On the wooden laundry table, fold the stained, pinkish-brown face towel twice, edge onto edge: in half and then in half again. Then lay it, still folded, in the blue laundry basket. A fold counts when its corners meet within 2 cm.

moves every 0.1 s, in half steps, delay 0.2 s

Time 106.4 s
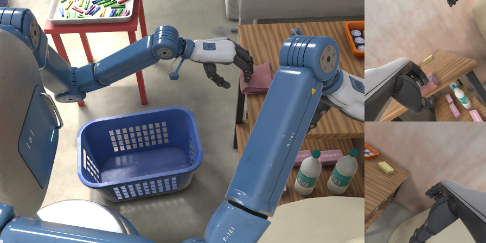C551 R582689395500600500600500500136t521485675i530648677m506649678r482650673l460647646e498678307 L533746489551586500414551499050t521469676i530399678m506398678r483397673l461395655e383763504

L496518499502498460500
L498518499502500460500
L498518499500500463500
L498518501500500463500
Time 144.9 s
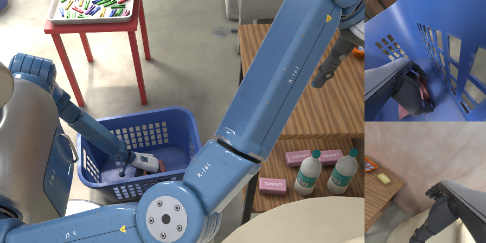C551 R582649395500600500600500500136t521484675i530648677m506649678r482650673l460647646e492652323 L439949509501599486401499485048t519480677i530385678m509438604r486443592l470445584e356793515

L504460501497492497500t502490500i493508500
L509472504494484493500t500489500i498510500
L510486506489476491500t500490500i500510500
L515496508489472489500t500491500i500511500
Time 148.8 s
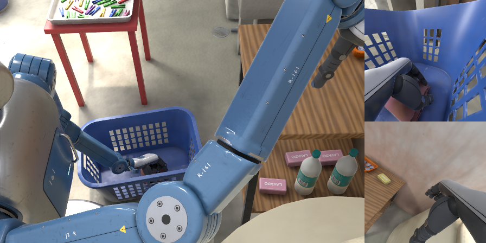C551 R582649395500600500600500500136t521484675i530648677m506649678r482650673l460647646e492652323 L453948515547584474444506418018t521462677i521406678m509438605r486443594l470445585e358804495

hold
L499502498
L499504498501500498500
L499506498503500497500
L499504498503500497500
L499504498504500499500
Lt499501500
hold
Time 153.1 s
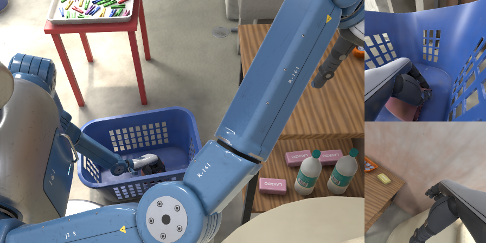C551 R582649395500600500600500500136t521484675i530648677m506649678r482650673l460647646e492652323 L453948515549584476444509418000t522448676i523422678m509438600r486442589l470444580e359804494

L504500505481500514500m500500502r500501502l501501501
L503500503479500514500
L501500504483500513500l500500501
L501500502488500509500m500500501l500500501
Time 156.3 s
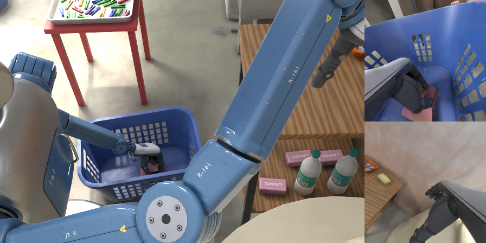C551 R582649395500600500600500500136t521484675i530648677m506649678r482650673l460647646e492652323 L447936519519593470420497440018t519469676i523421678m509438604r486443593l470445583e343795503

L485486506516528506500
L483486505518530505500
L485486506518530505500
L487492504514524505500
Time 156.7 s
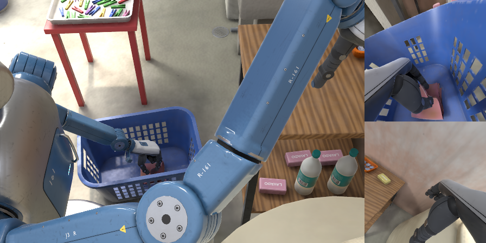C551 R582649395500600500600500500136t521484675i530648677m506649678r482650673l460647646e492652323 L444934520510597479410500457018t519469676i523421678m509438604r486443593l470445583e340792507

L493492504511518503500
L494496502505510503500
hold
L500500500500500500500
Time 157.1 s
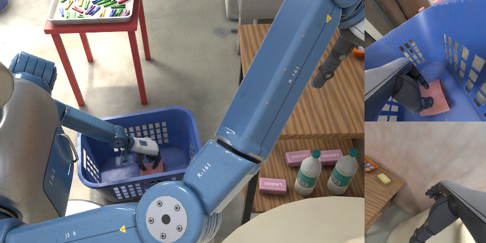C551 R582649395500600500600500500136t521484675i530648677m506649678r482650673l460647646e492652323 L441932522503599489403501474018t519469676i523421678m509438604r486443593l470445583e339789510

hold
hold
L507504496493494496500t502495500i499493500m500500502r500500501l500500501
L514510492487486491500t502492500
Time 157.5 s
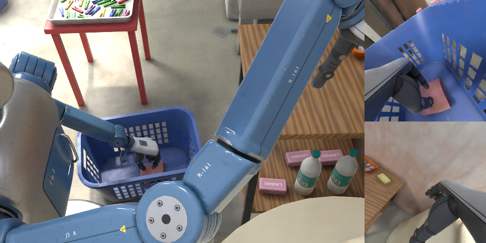C551 R582649395500600500600500500136t521484675i530648677m506649678r482650673l460647646e492652323 L441931522503599490403500476018t519469676i523421678m509438604r486443593l470445583e338789510

L520514490482478486500t502489500
L522516488479476485500t501489500
L524516489479474483500t500497500i500502500m500500499
L526516489479474483500t501492498i502510497m500500496r500500498l501500498
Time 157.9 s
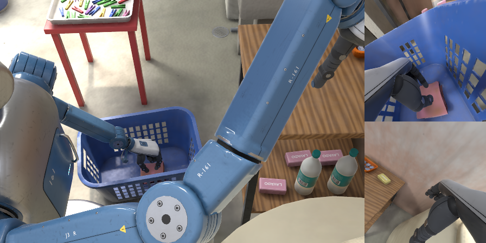C551 R582649395500600500600500500136t521484675i530648677m506649678r482650673l460647646e492652323 L443933520509598483406503467014t521462676i522415678m509438606r486443593l469445584e342789513

L523518487477474484500t500499500i500499500m500500499r500500501l501500500
L523518487477474484500t499500500i500498500m500500501r500500501
L517522485479476483500t500494499i500503499m500500499r500500499l500500499
L512524482483476484500t499501501i499497501m500500501r500500501l500500501
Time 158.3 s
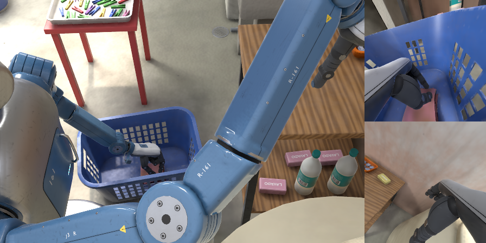C551 R582649395500600500600500500136t521484675i530648677m506649678r482650673l460647646e492652323 L449936517525592470414507450003t522453675i523421676m509438603r486443593l470445583e351790517

L505524486488480485500t500501501i499497501r500500501
L501520487491484488500t500495499i500502499m500500499r500499499l500500499
L498512494496492493500t500499500i500498500m500500501r500499500l501500500
Lr499500500
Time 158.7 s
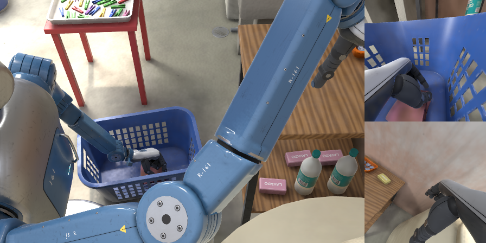C551 R582649395500600500600500500136t521484675i530648677m506649678r482650673l460647646e492652323 L453940514541584463424508435005t521454676i522417678m509438605r486443594l470445585e359795512

Lm500500501r500500501l500500501
hold
hold
hold
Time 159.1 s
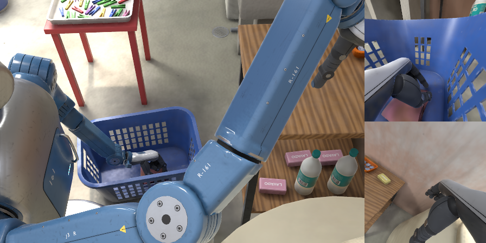C551 R582649395500600500600500500136t521484675i530648677m506649678r482650673l460647646e492652323 L453941513545581463427510432005t521453676i523415678m509438606r486443594l470445585e360797510

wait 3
L498510501
L498520501498500501500
L500524500
L500522500499498502500
L498522499
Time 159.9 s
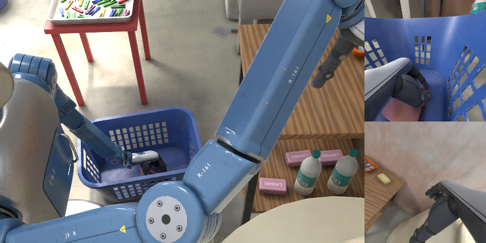C551 R582649395500600500600500500136t521484675i530648677m506649678r482650673l460647646e492652323 L452943513544581463427509432005t521453676i523415678m509438605r486443594l470445585e362798509

L500520500
hold
L500504500
hold
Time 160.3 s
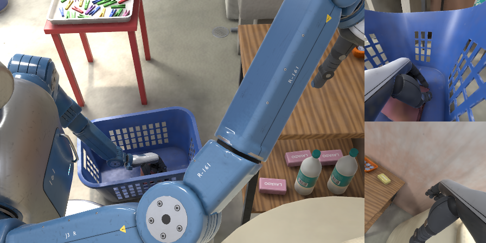C551 R582649395500600500600500500136t521484675i530648677m506649678r482650673l460647646e492652323 L452947513544581462427508432005t521453676i523415678m509438605r486443594l470445585e368801506

Li499499501
Li499498501
L500502500
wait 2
L500502500
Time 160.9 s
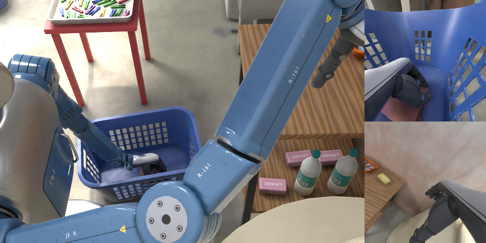C551 R582649395500600500600500500136t521484675i530648677m506649678r482650673l460647646e492652323 L452948513544582462427508432005t522453676i522414678m509438605r486443594l470445585e368801506

L500504500
hold
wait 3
L498502499501500498500
L498502499503500495500t499500501
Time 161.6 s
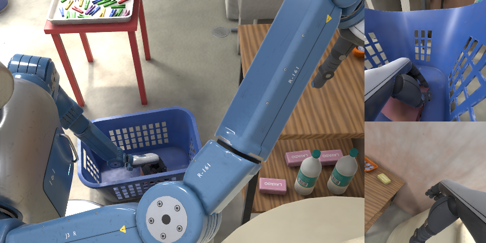C551 R582649395500600500600500500136t521484675i530648677m506649678r482650673l460647646e492652323 L452948513544582463427508432005t522453676i522415678m509438605r486443594l470445585e368801505

L499504498505500495500
L499504498
hold
L499504498502500499500t498500500
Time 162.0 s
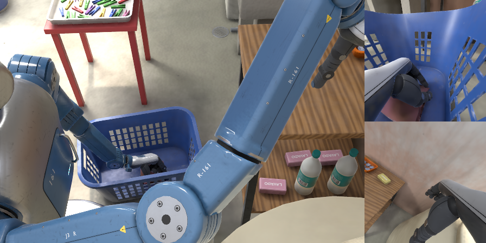C551 R582649395500600500600500500136t521484675i530648677m506649678r482650673l460647646e492652323 L452948513546581464428511432005t522453677i522414678m509438605r486443594l470445585e369802504

hold
Lt498501499
Li500499500
Lt497501499
Lt498498500i500502500
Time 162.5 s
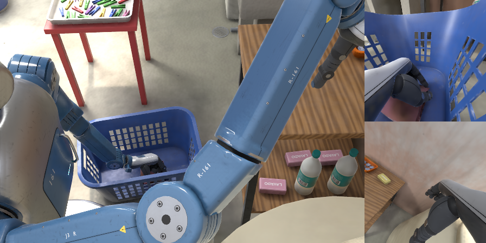C551 R582649395500600500600500500136t521484675i530648677m506649678r482650673l460647646e492652323 L452948513546581465427512432005t522452677i522414678m509438605r486443594l470445585e369802503

L498504499501496498500t499496500i500505500
L497504497501490498500
L496506495501482498500t499495500i500505500
L498504494502478499500t500497499i501505498
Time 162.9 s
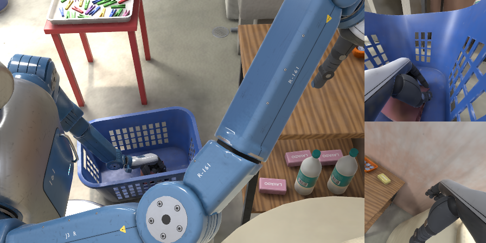C551 R582649395500600500600500500136t521484675i530648677m506649678r482650673l460647646e492652323 L452948513548581466429513431002t522451677i522417679m509438605r486443594l470445585e369802503

L498506494504476499500t500487496i502515495m500500497r500500497l501499497
L496506495503478497500t501479492i504523491m500501495r500500496l501499496
L498504494501484498500t501480493r500500496
Li503518493m500500495r500500496l501499496
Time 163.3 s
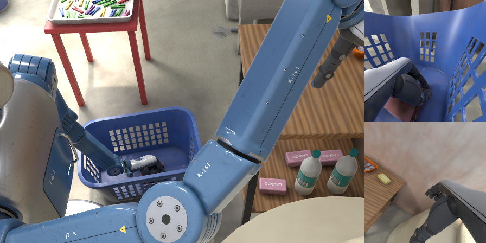C551 R582649395500600500600500500136t521484675i530648677m506649678r482650673l460647646e492652323 L452949513553581474440514422000t522445675i523424677m509438604r486442592l470444583e364804497

L499502498502496499500t501483494i503516494m500500495r500500496
Lt501485495i503514495r500500496l501499497
Lt500487495i502512495m500500496r500499496l500499497
Lt500489496i501510496m500500496r499499496l500499497
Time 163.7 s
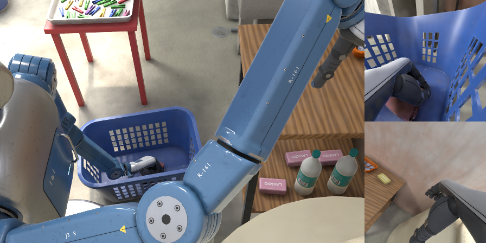C551 R582649395500600500600500500136t521484675i530648677m506649678r482650673l460647646e492652323 L452949513554581478444515418000t522444675i524426677m509438597r486443587l470443578e362805493

L498502501498500501500t500492498i500507498m500500496r499499496l500499497
L499502502491500507500t500493498i501506498m500500496r499499496l500499497
L501502504483500513500m500499497l500499497
L501502504476500517500t500494498i501505498m500499497r500498498
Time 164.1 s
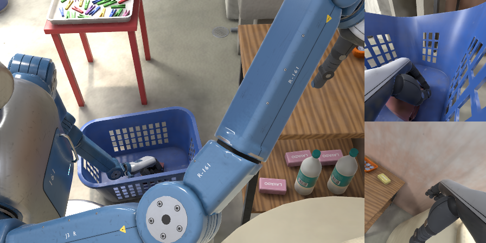C551 R582649395500600500600500500136t521484675i530648677m506649678r482650673l460647646e492652323 L452949513554581477444514418000t522445676i524425677m509438592r486442582l470441574e362805493

L503500503472500518500t500496499i500503499m500498498r500498499
L501500504478502517500t500497499m500499500r500498500l500500501
L501502504485502512500i500502499m500500502r500499501l501501502
L500502500491502507500t500497499m500501503r500500502
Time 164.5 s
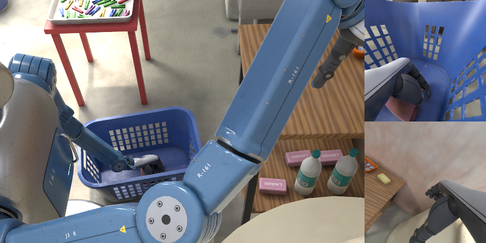C551 R582649395500600500600500500136t521484675i530648677m506649678r482650673l460647646e492652323 L453948513545581463444494417000t522445676i524425677m509436589r486440580l469441572e360802500

L500502500497500503500i500501500m500501503r500501502l501501502
Lt500496499i500503500
Lt501494499i501505499m500500499r499500499l501500500
Lt501495499i501504499m500499498r499499498l500499499
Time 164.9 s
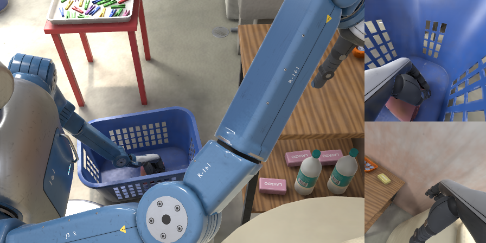C551 R582649395500600500600500500136t521484675i530648677m506649678r482650673l460647646e492652323 L453948513542581459444487418000t521446676i524425677m509437592r486440582l469442574e361800505

Lt499512501i500502499
hold
L499502498t499512500
Lt498514500
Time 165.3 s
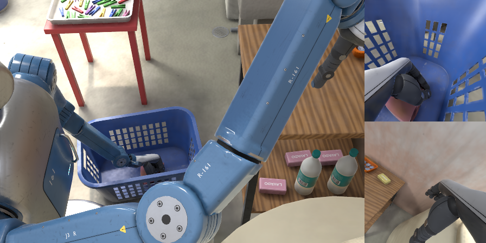C551 R582649395500600500600500500136t521484675i530648677m506649678r482650673l460647646e492652323 L452948513542581459444487418000t521450676i524428677m509436591r485440581l469441574e361800505

Lt498512500
Lt499508500
hold
hold
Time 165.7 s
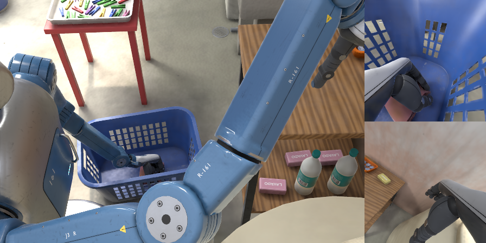C551 R582649395500600500600500500136t521484675i530648677m506649678r482650673l460647646e492652323 L452949513542581459444487418013t519467677i524428676m509436591r485440581l469441574e361800505

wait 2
L500492500
L500480500
L500472500
L500470500
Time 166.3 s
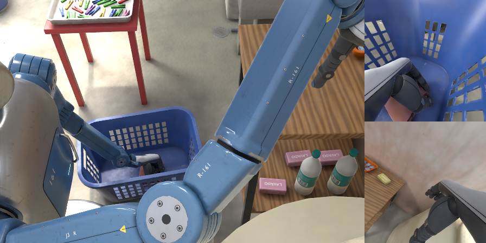C551 R582649395500600500600500500136t521484675i530648677m506649678r482650673l460647646e492652323 L452947513542581459444487418014t519467677i524428676m509436591r485440581l469441574e360800505

L500480500
hold
L502498499
hold
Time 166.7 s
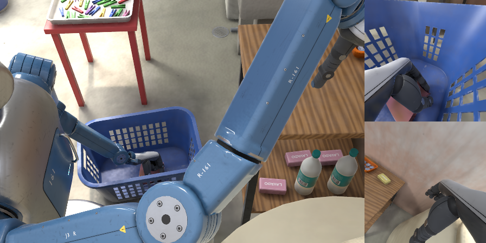C551 R582649395500600500600500500136t521484675i530648677m506649678r482650673l460647646e492652323 L452943513541581459444487418014t519467677i524428676m509436591r485440581l469441574e352798503

hold
L498498499502506501500t503489500i498483502m499501509r500502508l501503507
L496494499505512503500t502493500i497479502
L496492501505516505500t502498500i498484501
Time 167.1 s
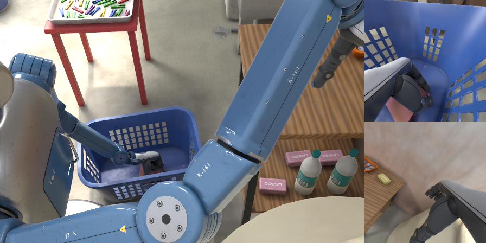C551 R582649395500600500600500500136t521484675i530648677m506649678r482650673l460647646e492652323 L452943513541581459444487418014t519467677i524428676m509436591r485440581l469441574e352798504

L494492500505516505500t501507500i499485500m500500503r500500503l500500502
L494494500505516505500t500510500i499486500m500500503r500500503l500500502
L493492498505516505500t500511500i499485500m500500503l501500502
L496492499507516504500t500511500i500488500m500500503r500500503l501500502
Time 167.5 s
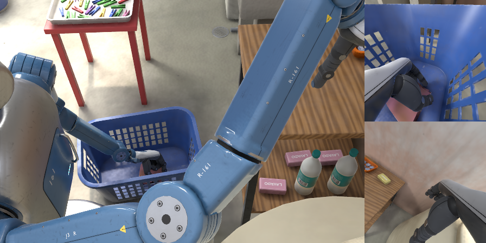C551 R582649395500600500600500500136t521484675i530648677m506649678r482650673l460647646e492652323 L451941513534584458436488424023t521465677i522405678m509437601r485442589l469444581e352796506

L494492500507516504500t500511500i500489500r500501502l501500502
L495492497505516505500t500511500i500489500m500501502
L496492499505516505500t500511500i500489500r500501501l501501501
L495494497505516505500t500511500i500489500
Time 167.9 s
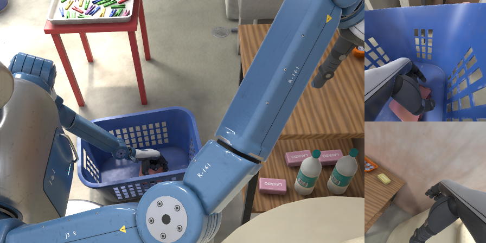C551 R582649395500600500600500500136t521484675i530648677m506649678r482650673l460647646e492652323 L449940513527587459428490431044t521478677i521388678m509437604r485442593l470444584e350795509

L495494497505516503500t500512500i500489500
L494492500505516503500t500512500i500489500
L494494500505516505500
L495494497505516505500
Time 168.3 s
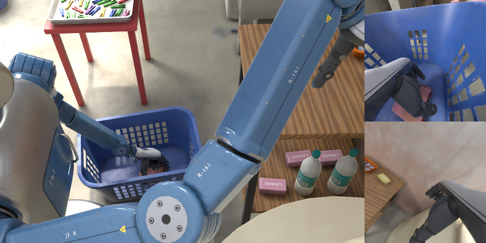C551 R582649395500600500600500500136t521484675i530648677m506649678r482650673l460647646e492652323 L448939512519590460421490439065t521493677i521374678m509438605r486443594l470445584e350793512

L495494497505516505500
L496496499505516505500
L495498497505516505500
L497496497507516502500
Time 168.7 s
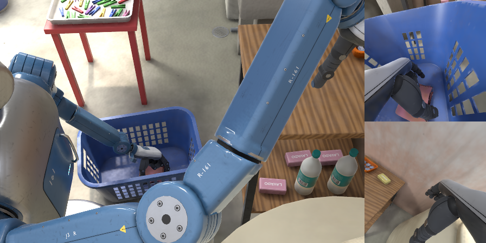C551 R582649395500600500600500500136t521484675i530648677m506649678r482650673l460647646e492652323 L446938512512592463415490448074t521499677i521369678m509438605r486443594l470445584e350790515

L495496497507516502500
L495498497507516502500
L498500499507516502500
L495500497507516502500
